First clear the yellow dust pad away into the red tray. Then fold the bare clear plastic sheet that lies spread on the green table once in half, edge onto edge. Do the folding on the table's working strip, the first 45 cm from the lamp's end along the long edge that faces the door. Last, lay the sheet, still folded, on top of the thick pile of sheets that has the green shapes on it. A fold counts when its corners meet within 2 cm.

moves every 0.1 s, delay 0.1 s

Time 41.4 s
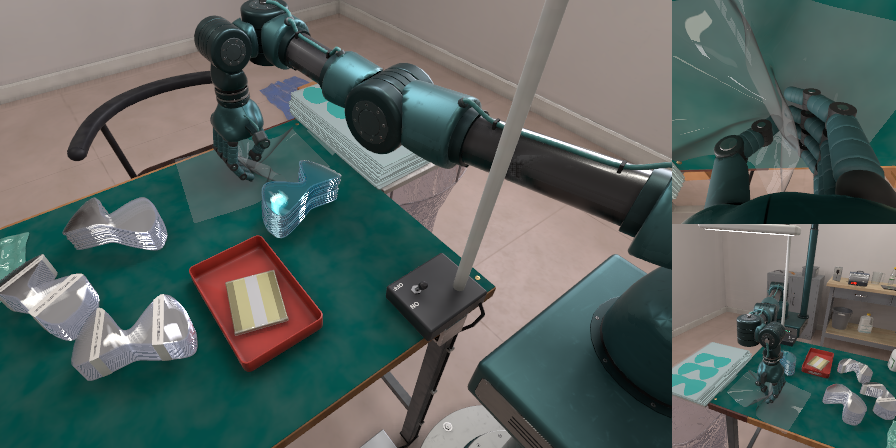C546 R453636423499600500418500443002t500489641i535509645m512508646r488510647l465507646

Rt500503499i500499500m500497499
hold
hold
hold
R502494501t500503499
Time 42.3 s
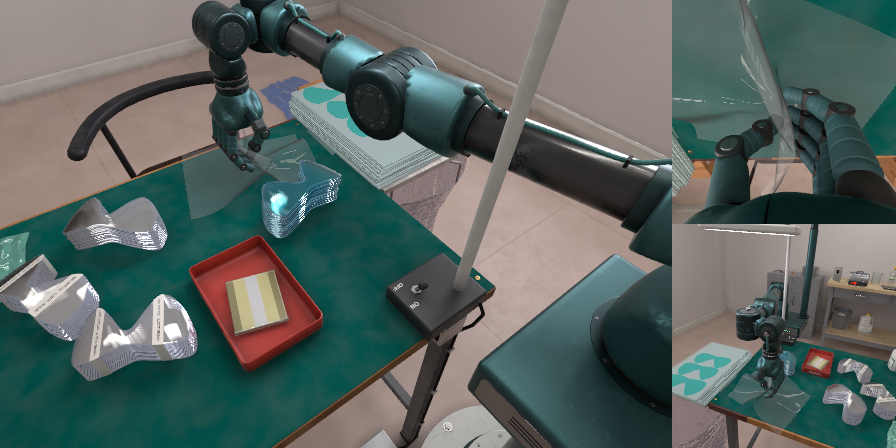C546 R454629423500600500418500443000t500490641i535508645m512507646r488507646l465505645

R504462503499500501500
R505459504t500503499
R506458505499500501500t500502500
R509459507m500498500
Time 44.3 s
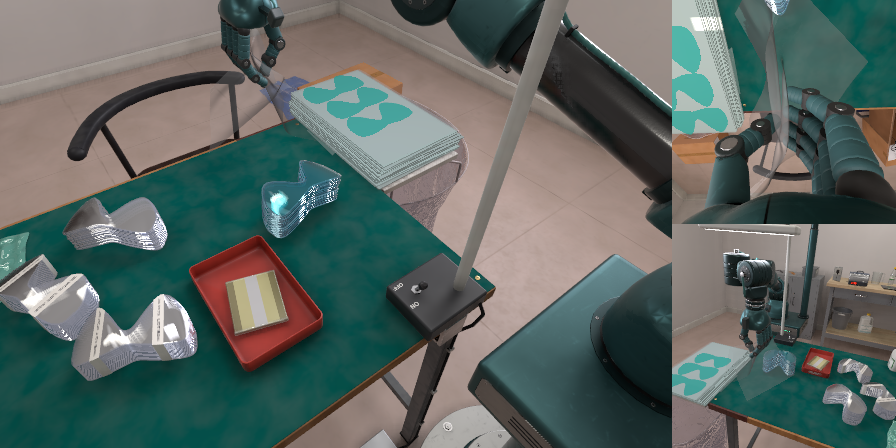C546 R464590432500600500418500443001t500487644i535508646m512506647r488505647l465505646

hold
hold
hold
R502500507501500498500
R504500514
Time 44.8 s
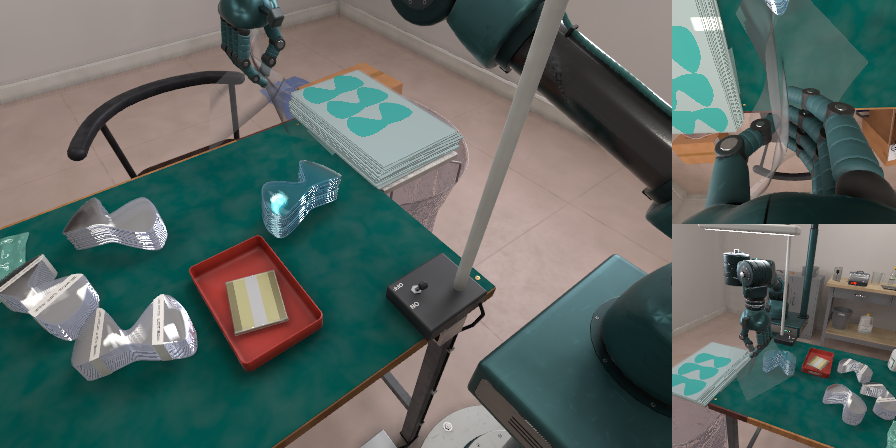C546 R464590432500600500418500443001t500487644i535508646m512506647r488505647l465505646

R506500518501500497500
R509500520500500496500
R511500519500500496500
R512499519499500496500
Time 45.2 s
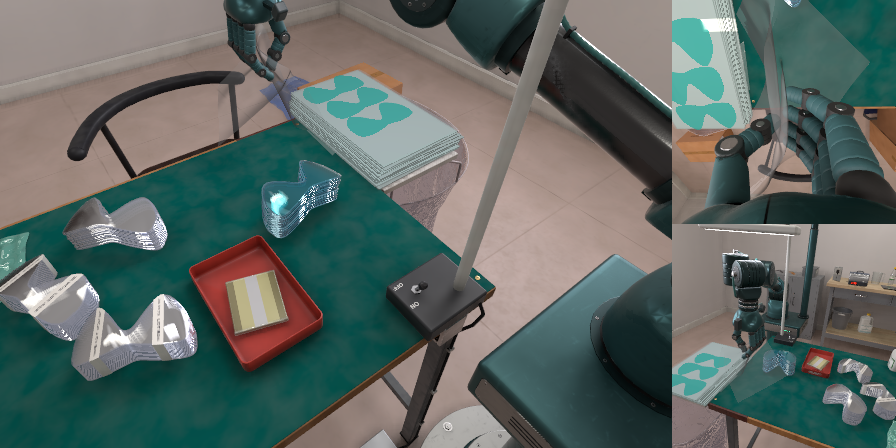C546 R467590439504600500418504443001t500487644i535508646m512506647r488505647l465505646

R514499517498500496500
R515498514497500496500
R516498511497500496500
R516499508496500496500
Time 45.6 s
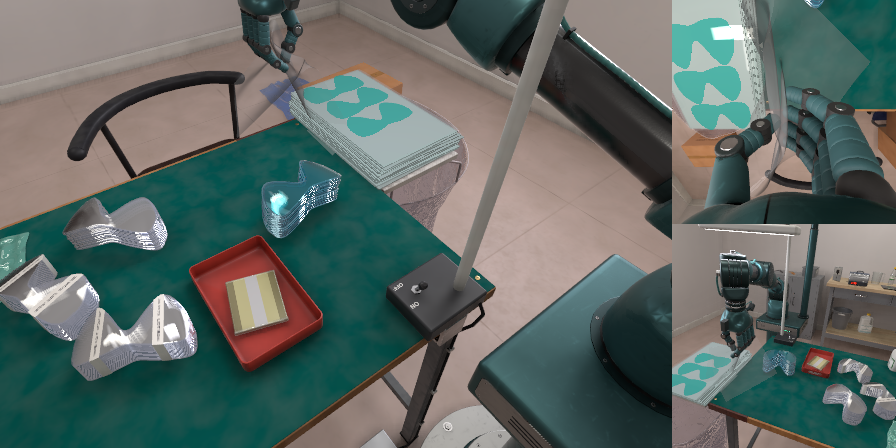C546 R473590446510599497418506443001t500487644i535508646m512506647r488505647l465505646

R516498506494500497500
R515498503493500498500
R512499500494500499500
R508499501497500500500
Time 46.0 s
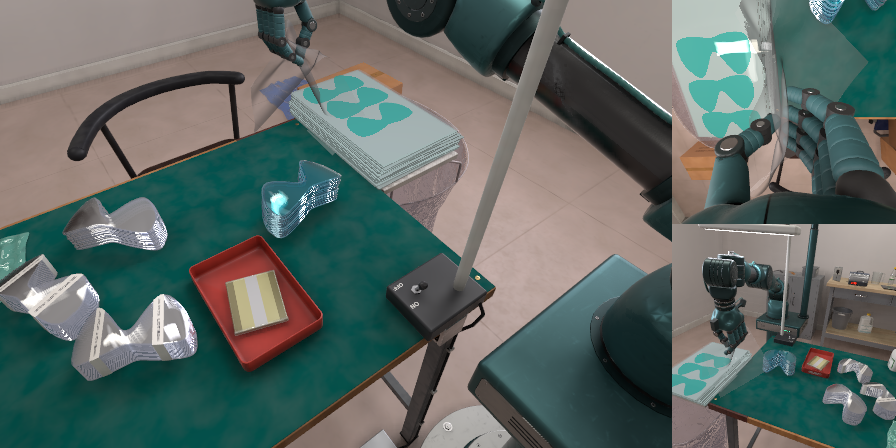C546 R480589448514598488418504443001t500487644i535508646m512506647r488505647l465505646

R498499506502500503500
R490499512508500507500
R488500513511500510500
R491499510512500511500
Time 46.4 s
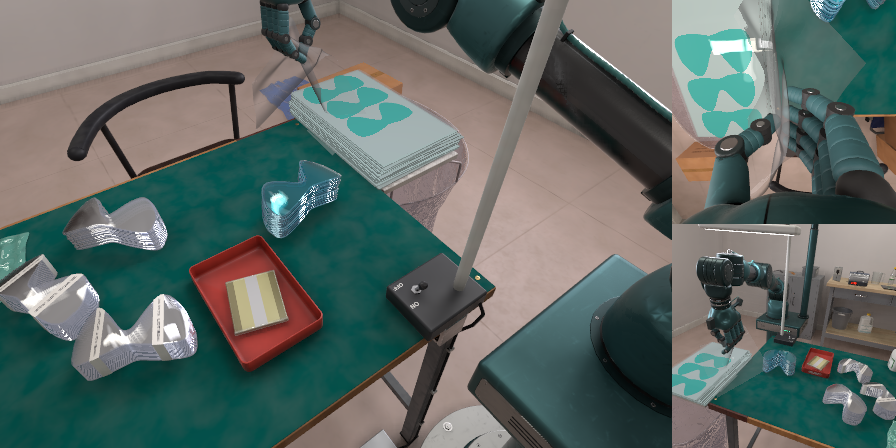C546 R480589451509599490418502443001t500487644i535508646m512506647r488505647l465505646

R492499508512500511500
R494499506510500509500
R497499504507500506500
R499499502504500503500
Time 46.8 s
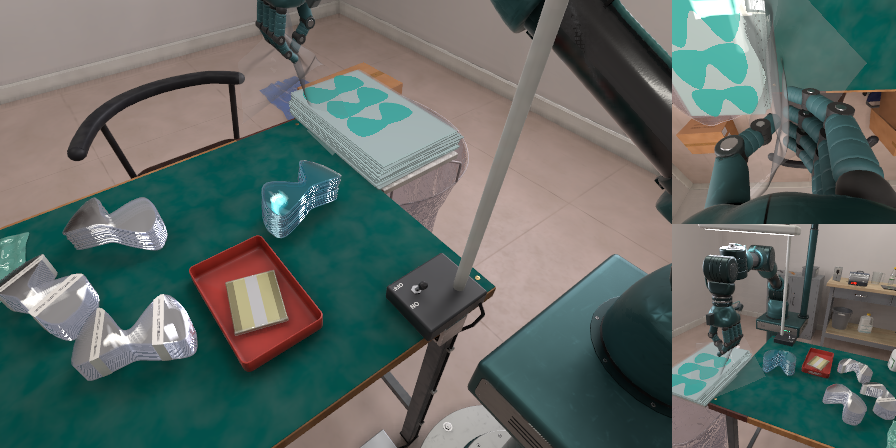C546 R477589455495600506418499443001t500487644i535508646m512506647r488505647l465505646

R499500501
hold
hold
R500500500500500501500
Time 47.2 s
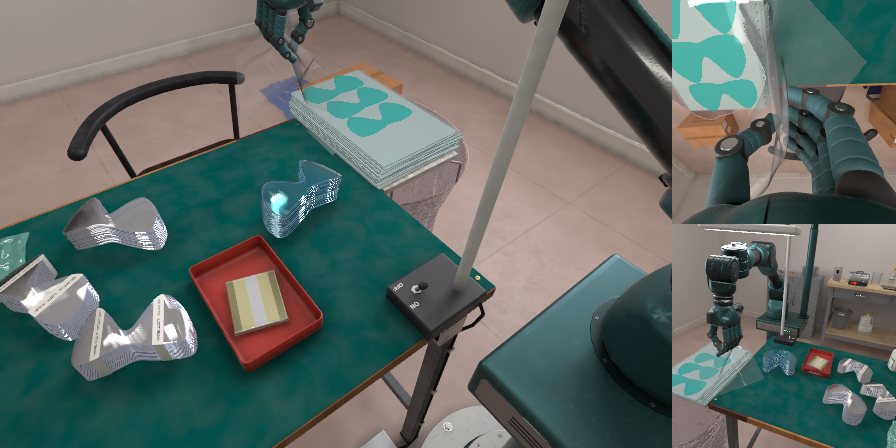C546 R476589456492599509418499443001t500487644i535508646m512506647r488505647l465505646

hold
hold
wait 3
R499500499
R496502498500500501500
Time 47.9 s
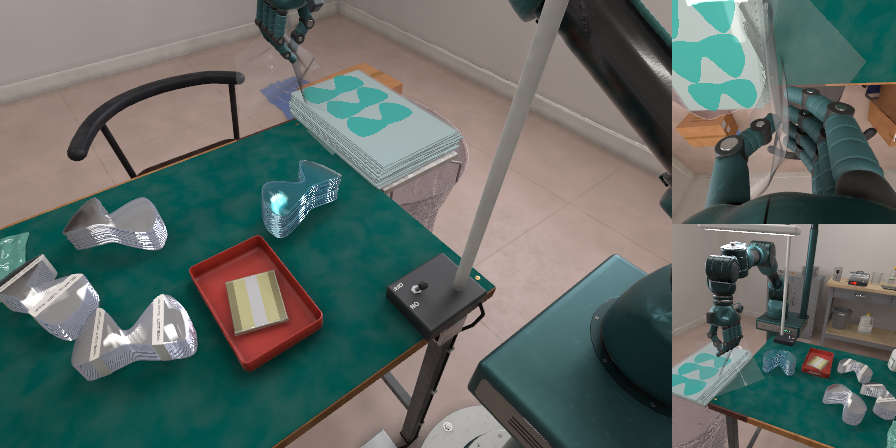C546 R476589456492599509418498443001t500487644i535508646m512506647r488505647l465505646

R491505495499500503500
R485508491498500506500
R481509488497501508500
R479509484495501509500
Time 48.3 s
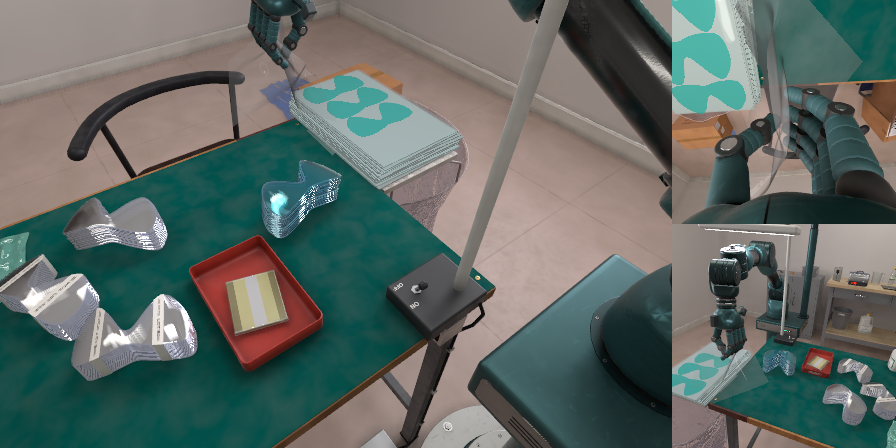C546 R471591453486599508418493443001t500487644i535508646m512506647r488505647l465505646

R478510481494500510500
R477510479493500512500
R477509477492500513500
R477509476490499513500
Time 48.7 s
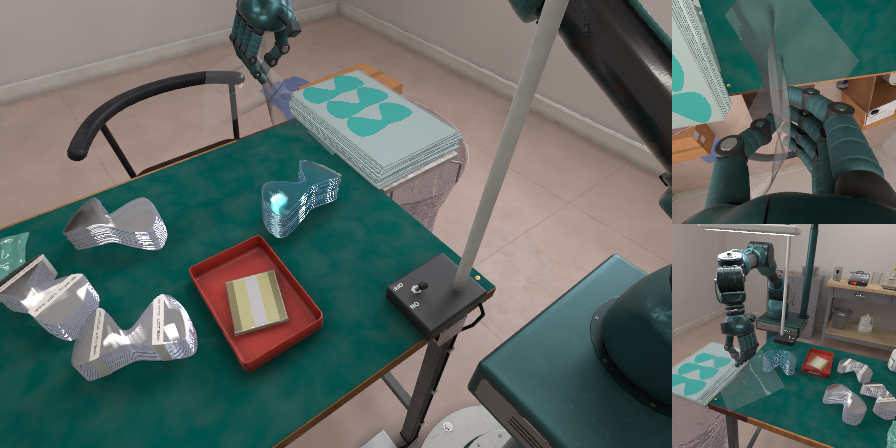C546 R461595445472596500420476445001t500487644i535508646m512506647r488505647l465505646

R477508475489498514500
R478507475488498514500
R479504476488497514500
R481503478488497514500
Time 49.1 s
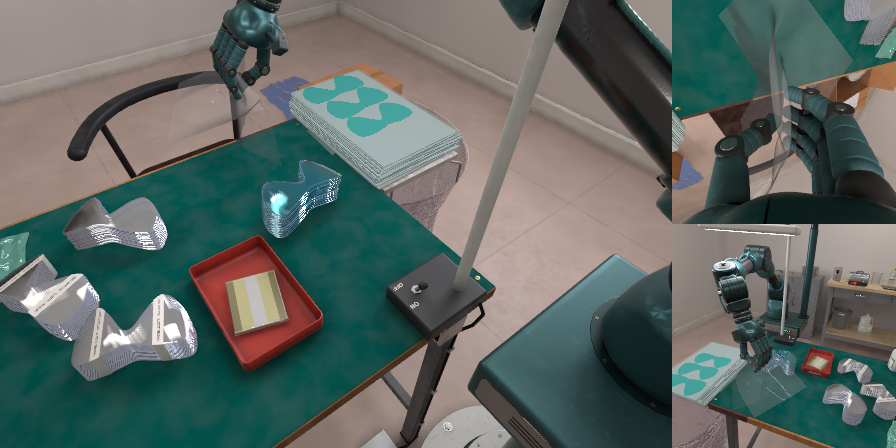C546 R451598434455588485428454448001t500486644i535508646m512506647r488505647l465505646

R484502478488497515500
R487499479487497514500
R489498480487497514500
R491496481487497513500
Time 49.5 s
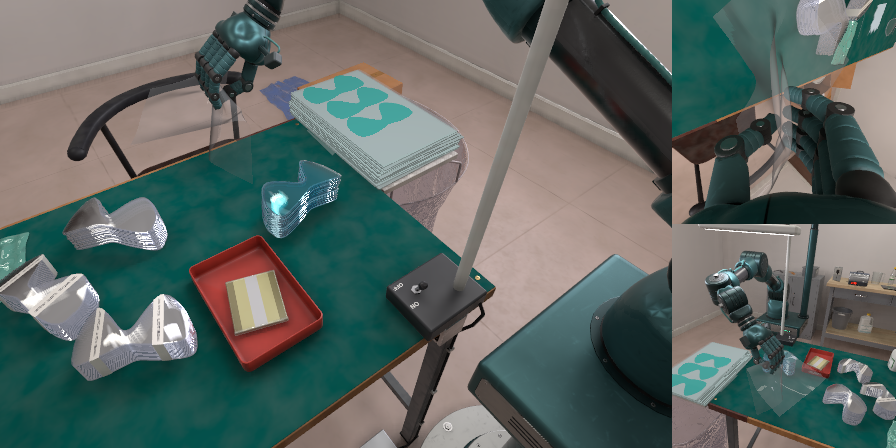C546 R444598425440574469441433455001t500486644i535508646m512506647r488505647l465505646

R493494481486496513500
R497493483487496512500
R500493485488497510500
R500493489490498507500
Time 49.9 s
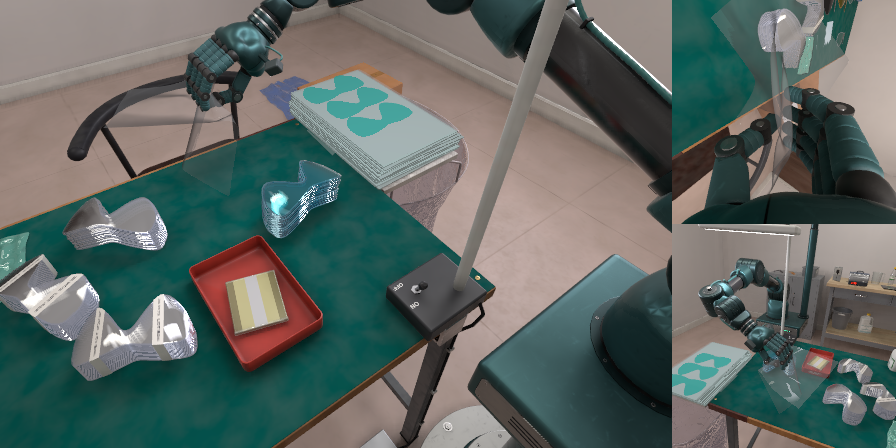C546 R442594417430555455456417467001t500486644i535508646m512506647r488505647l465505646

R500496493493499505500
R501498496496499503500
hold
hold
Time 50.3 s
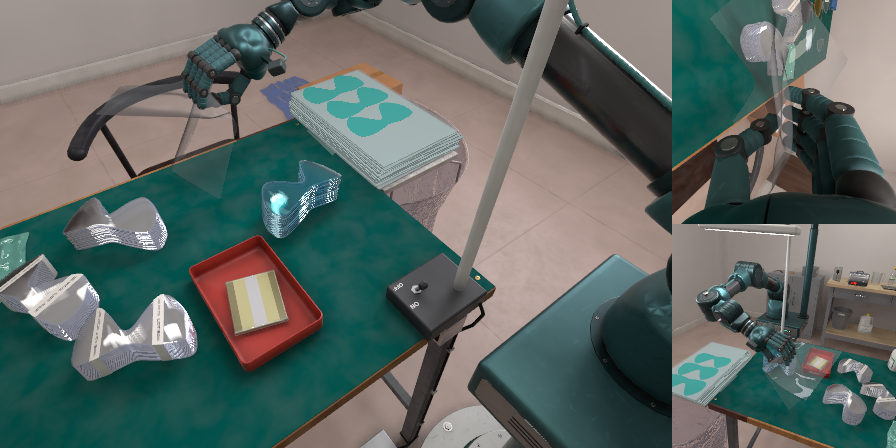C546 R442593414428547449461412473001t500486644i535508646m512506647r488505647l465505646

hold
hold
hold
hold
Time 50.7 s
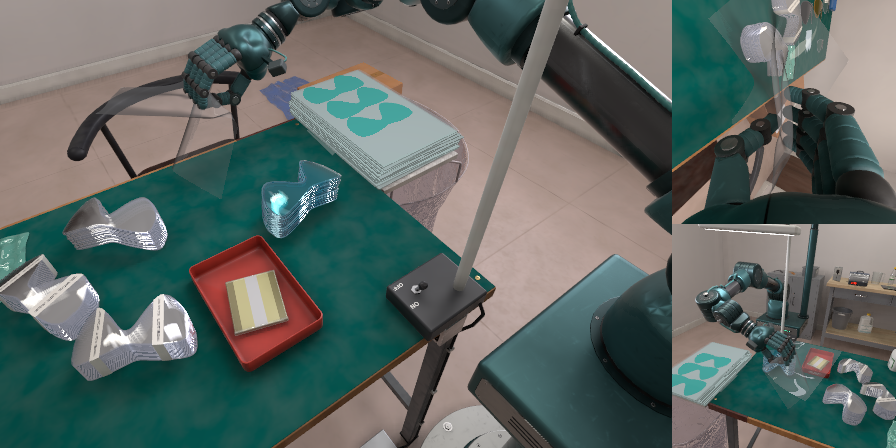C546 R442593414428547449461412473001t500486644i535508646m512506647r488505647l465505646

hold
hold
R498512500
R498523501
R503530506
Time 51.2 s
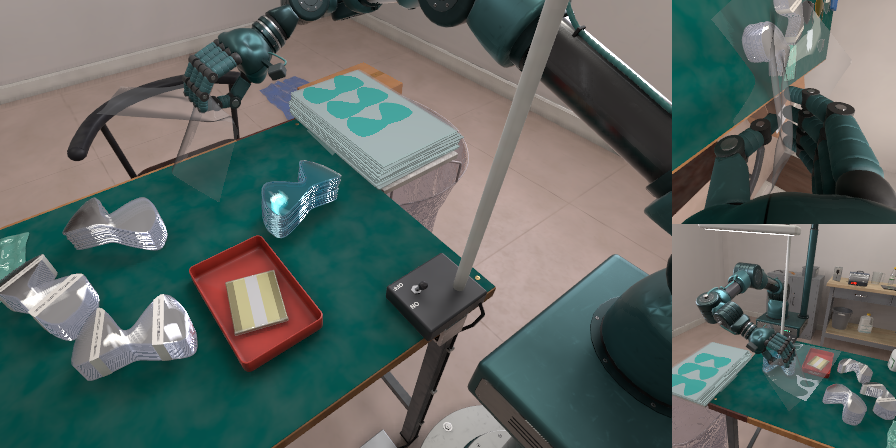C546 R442596414428547449461412473001t500486644i535508646m512506647r488505647l465505646

R510530511501500500500
R518526516501500499500
R523523519501500498500
R525521520502500498500
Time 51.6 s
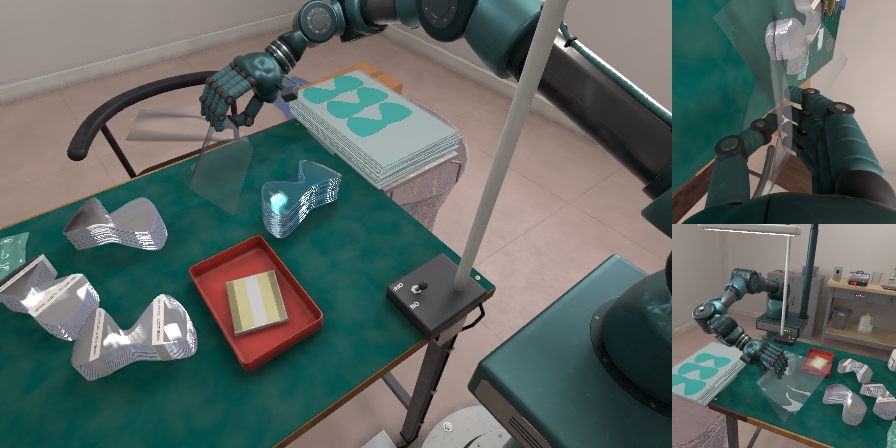C546 R447608419428548449461412473001t500486644i535508646m512506647r488505647l465505646

R524522519502500497500
R523521518503500496500
R521522517503500496500
R519522514503500495500
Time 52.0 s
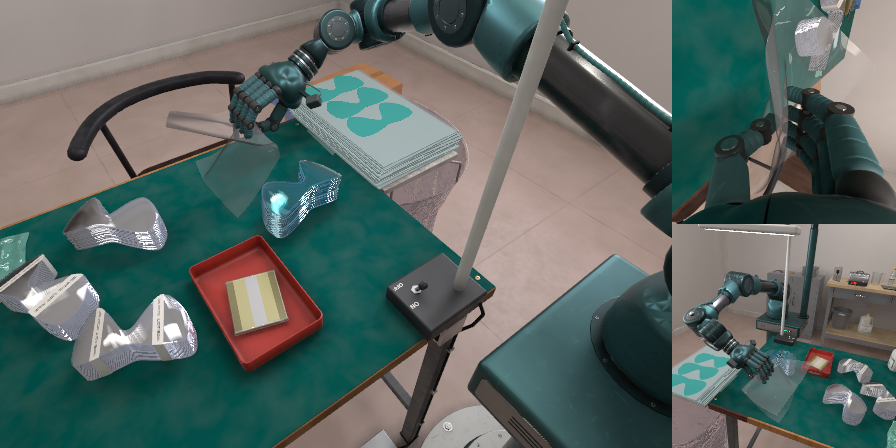C546 R457617427430553451457415469001t500486644i535508646m512506647r488505647l465505646

R517522512503500495500
R515521511504500495500
R513522510504500495500
R511519509504500495500
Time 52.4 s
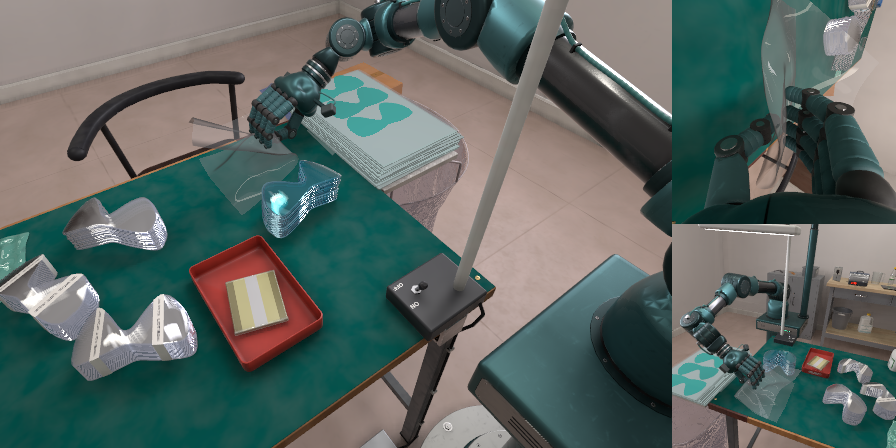C546 R464626432434559454452420466001t500486644i535508646m512506647r488505647l465505646

R510516508503500495500
R506509505
hold
hold
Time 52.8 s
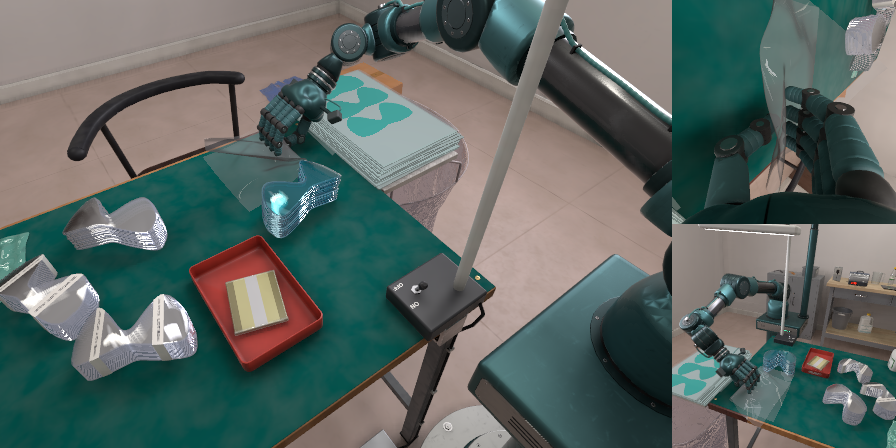C546 R468632435437564456448423463002t500486644i535508646m512506647r488505647l465505646

R500500500
hold
hold
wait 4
R500499500t500499500i500501500m500501500r500501500l500502500
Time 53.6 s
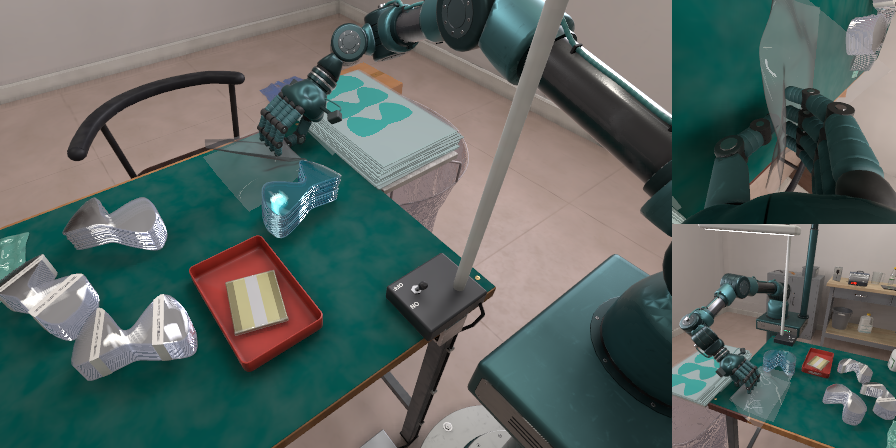C546 R468632435437564456447423463001t500486644i535508646m512506647r488505647l465505646

R500498500t500495500i500506500m500507500r500508500l500508500
R500497500t500492500i500511500m500513500r500514500l500514500
Rt500491500i500511500m500513500r500514500l500514500
R500498500i500508500r500510500
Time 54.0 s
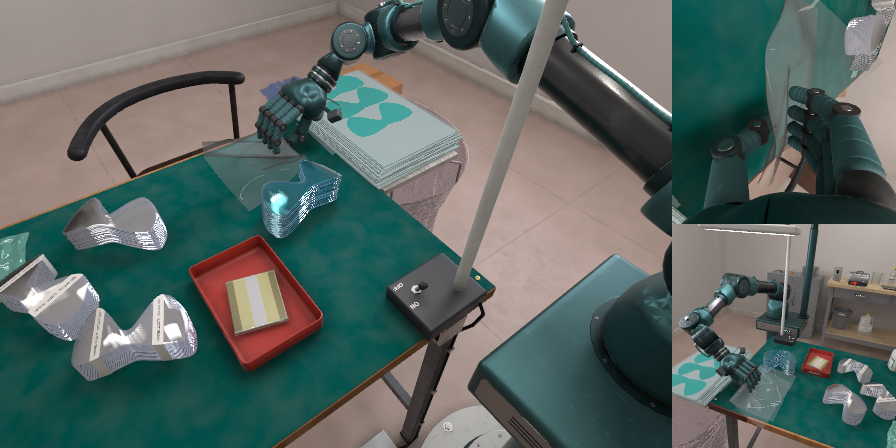C546 R468631435437564456447423463014t500482644i535515646m512514647r488514646l465514646

R501497501
R505492504501500499500
R511488508
R514484510502500498500
